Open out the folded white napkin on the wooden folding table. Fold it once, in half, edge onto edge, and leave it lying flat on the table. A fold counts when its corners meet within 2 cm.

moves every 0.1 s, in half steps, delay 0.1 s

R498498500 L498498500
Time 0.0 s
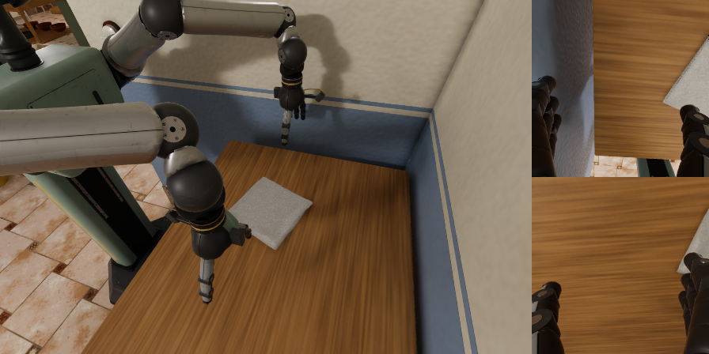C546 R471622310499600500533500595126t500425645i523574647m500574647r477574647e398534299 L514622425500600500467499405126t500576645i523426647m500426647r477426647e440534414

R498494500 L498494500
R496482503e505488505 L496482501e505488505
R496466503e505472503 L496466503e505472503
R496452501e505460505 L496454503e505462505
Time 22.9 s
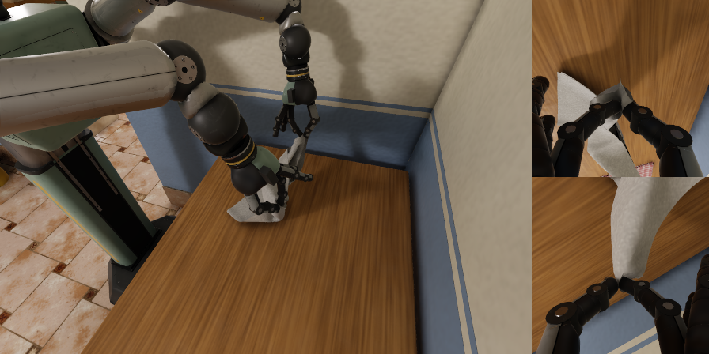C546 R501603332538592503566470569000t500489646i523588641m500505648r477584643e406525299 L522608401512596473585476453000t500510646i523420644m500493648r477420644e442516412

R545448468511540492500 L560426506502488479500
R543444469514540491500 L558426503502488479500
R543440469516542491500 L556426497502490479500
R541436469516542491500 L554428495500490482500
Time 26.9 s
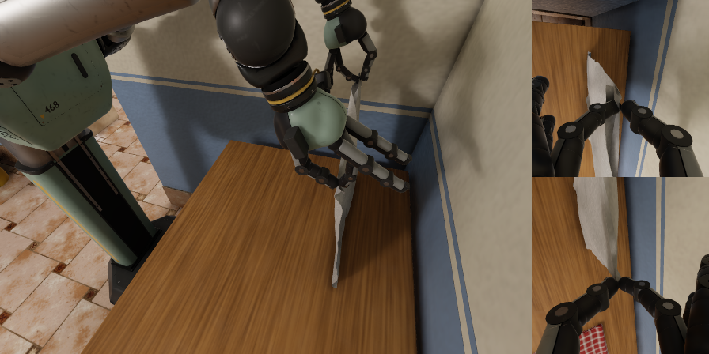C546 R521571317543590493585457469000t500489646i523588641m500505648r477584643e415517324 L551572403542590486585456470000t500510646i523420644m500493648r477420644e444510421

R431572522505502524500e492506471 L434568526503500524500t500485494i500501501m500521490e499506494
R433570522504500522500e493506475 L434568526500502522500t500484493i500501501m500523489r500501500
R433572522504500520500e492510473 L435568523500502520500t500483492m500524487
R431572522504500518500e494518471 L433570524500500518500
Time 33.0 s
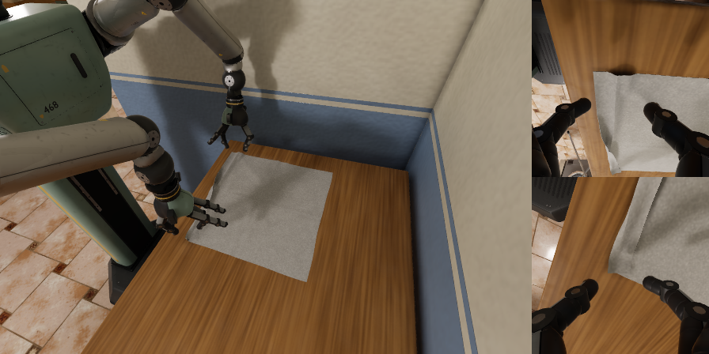C546 R437644346500600500596500528047t500467645i523602629m500532646r477603629e403539289 L464645433492596472595498467054t500534645i523398629m500462647r477401633e445519414

R532482487500430500500e502478508 L534480489504500499500
R536484485500428500500e504480511 L540484486504500499500r500497497
R537486482498428500500 L542486483504500499500
R537490482498428500500 L540488484
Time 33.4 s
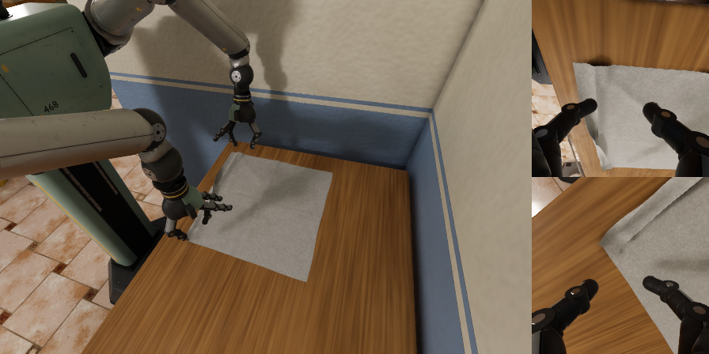C546 R444640342500600500568500573048t500467645i523602629m500532646r477603629e403533291 L473641431493596475595499467049t500534645i523398629m500467647r477399630e443516412

R539490482500428500500 L542490483504500499500
R539492482500428500500e510484520 L543492483
R537496482500428500500e513482526 L542496483504500499500
R535496483500426498500 L540498486
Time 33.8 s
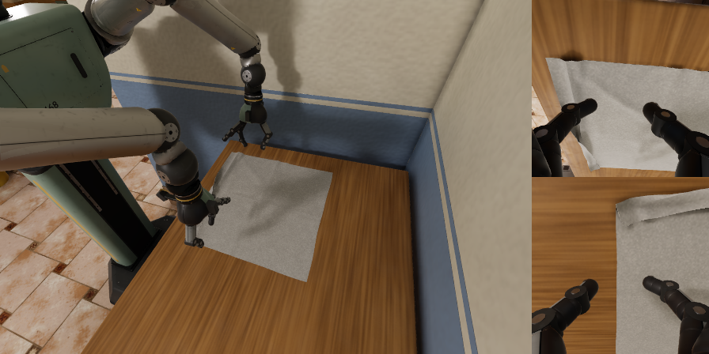C546 R453638338500600500520500598048t500467645i523602629m500532646r477603629e405529295 L482639427493597477595499467049t500534645i523398629m500467647r477397629e443517412

R534498485500428498500 L536498487504500497500e510508510
R534498485498428500500e515500522 L536498487504500497500
R532498485498428500500e513508516 L534500487504500499500
R530502486498428500500e513514512 L532502487504500499500
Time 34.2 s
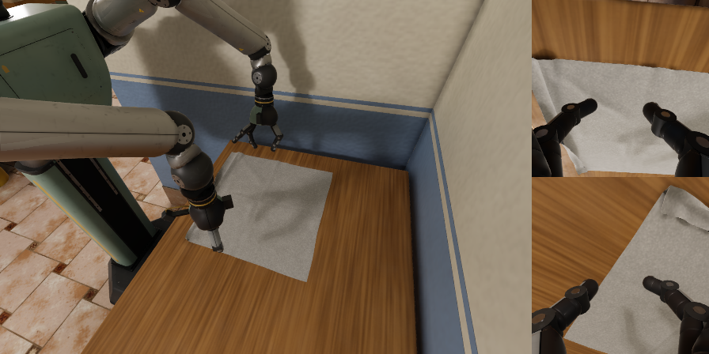C546 R461638335500600500465500594048t500467645i523602629m500532646r477603629e407527299 L491639424494598480594499467049t500534645i523398629m500467647r477397629e444518413

R528502486500428500500e513516512 L532502487504500499500
R526502487500428500500e513516512 L530502488504500499500
R522504489500434498500e512518510 L526504489
R521504492500444498500e511512514 L521504492502500498500e510524500
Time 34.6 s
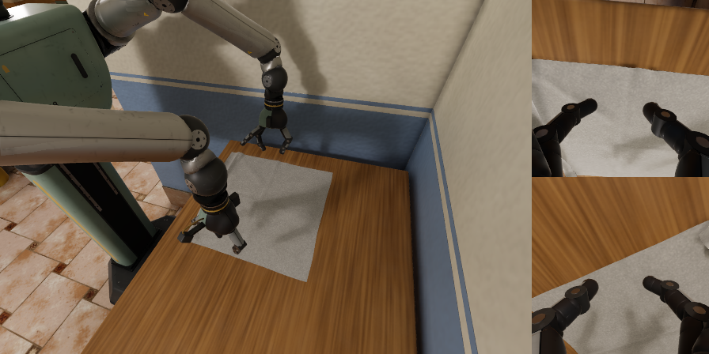C546 R468639332499600500421499562048t500467645i523602629m500532646r477603629e409529301 L498640421493598483594501467049t500534645i523398629m500467647r477397629e446520415

R515504493498454500500e511512512 L515502493e505526493
R511502494498464500500e510516508 L511502494502500500500e505522495
R505500497500480500500e505514503 Le506514501
L500500500
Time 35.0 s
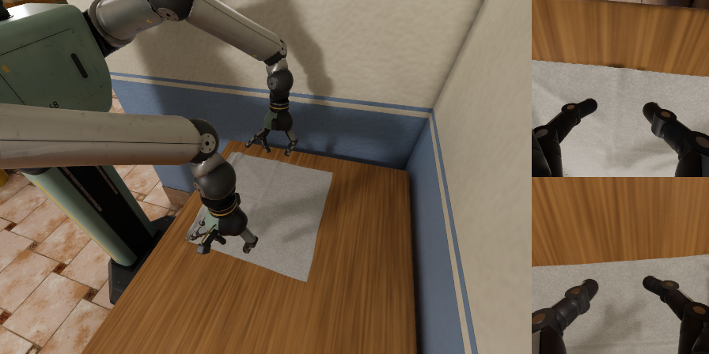C546 R471640330499600500406500534048t500467645i523602629m500532646r477603629e411532303 L502641419494599484594501467049t500534645i523398629m500467647r477397629e447524414

hold
hold
hold
R495508507500500498500 L496506503505500497500
R491520516 L495516505509500496500
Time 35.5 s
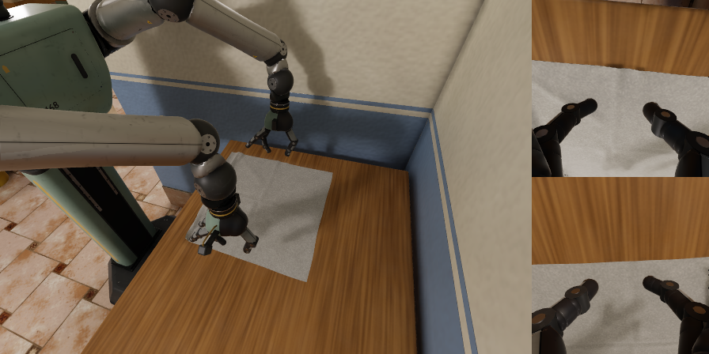C546 R471640330499600500406500533048t500467645i523602629m500532646r477603629e411532302 L502641419494599484594500467049t500534645i523398629m500467647r477397629e447525413

R489532518 L493526506511502496500
R489538518 L493532507511500496500
R492538512 L495534505507500496500
R497534505 L496532503
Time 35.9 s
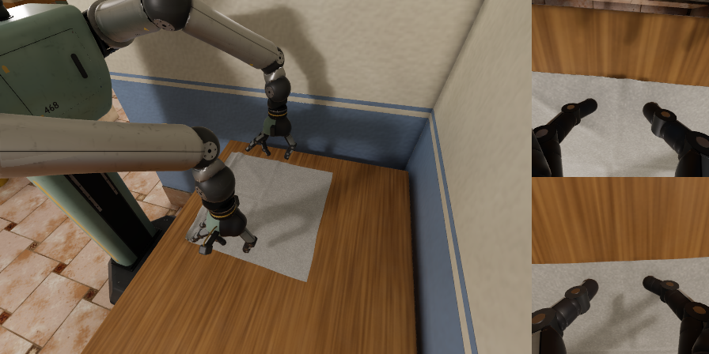C546 R470647334500600500406500533048t500467645i523602629m500532646r477603629e412536303 L501647421497600492594500467049t500534645i523398629m500467647r477397629e445528409

R498528500 L498526500
R498520500 L498520500
hold
R498500500 L496502501
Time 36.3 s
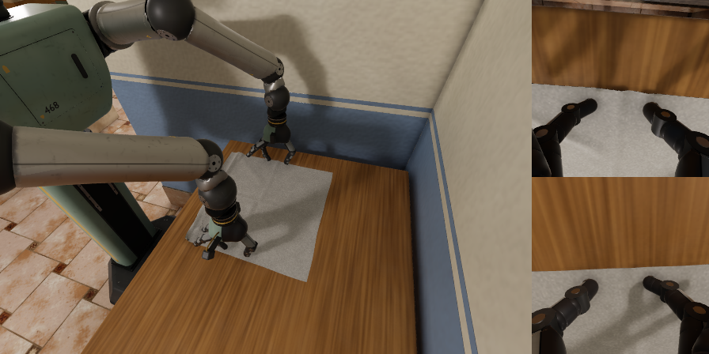C546 R470653334500600500406500533048t500467645i523602629m500532646r477603629e413541304 L501653421498600493594500467049t500534645i523398629m500467647r477397629e446533408

hold
hold
R498500500
R498502500 L498500498
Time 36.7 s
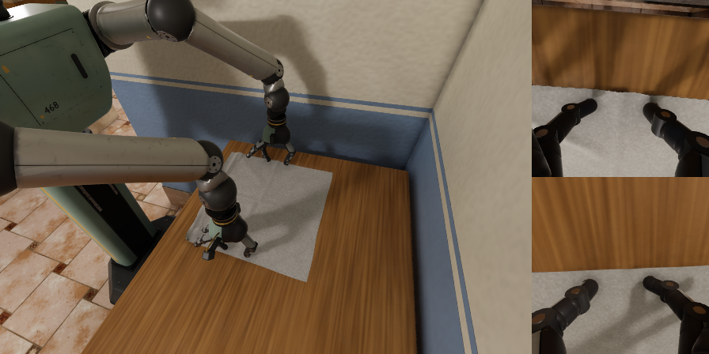C546 R470654334500600500406500533048t500467645i523602629m500532646r477603629e413541304 L501653421498600493594500467049t500534645i523398629m500467647r477397629e446533408

R496504501 L498504498
R496504501 L498506498
R498506500 L498506500
R498506502 L498506500m500501500
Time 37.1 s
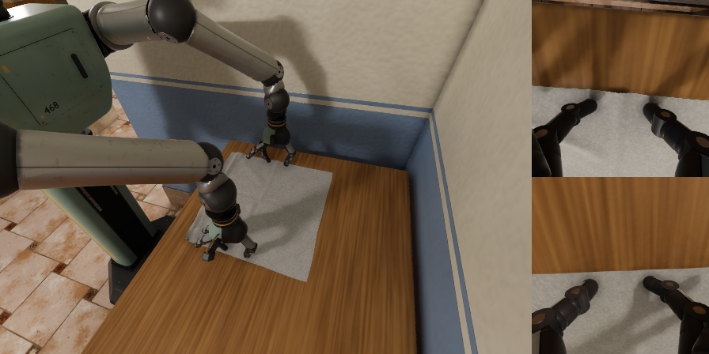C546 R470655334500600500406500533048t500467645i523602629m500532646r477603629e413542304 L501654421498600493594500467049t500534645i523398629m500467647r477397629e446534408

R498508502
Rm500500501
hold
R498506500
hold
Rt500502500m500499501 Lt500498500m500502500
Rt500505500m500496501 Lt500495500m500505500
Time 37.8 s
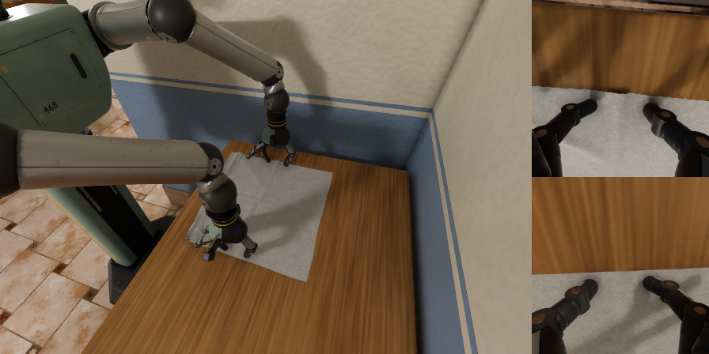C546 R469655334500600500406500533047t500467645i523602629m500532646r477603629e414542304 L501655421498600493594500467049t500534645i523398629m500467646r477397629e446534408

Rt500509500m500492501 Lt500491500m500509500
Rt500511500m500489501 Lt500489500m500511500
R498506500t500503499m500496499 L498504500t500497500m500504500r500501501
R498504500t500508498i500498502m500488497r500497502 Lt500492498i500503502m500511497r500505504
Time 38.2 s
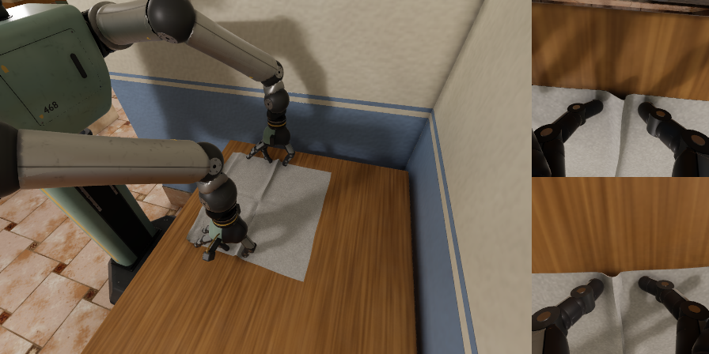C546 R469655334500600500406500533033t500474645i523602629m500525646r477603629e414542304 L501654421498600493594500467034t500527645i523398629m500475646r477397629e446534408

Rt500513496i500496504m500482494r500494505 Lt500487496i500506505m500518494r500506505
R498504500i500494505m500482495r500494505 Lt500486496i500506505m500518494r500506505
Rt500511497i500494505m500487496r500494505 Lt500488497i500506505m500513496r500506505
R496502501t500508499i500494505m500493499r500494505 L496502501t500491498i500506505m500508498r500506505
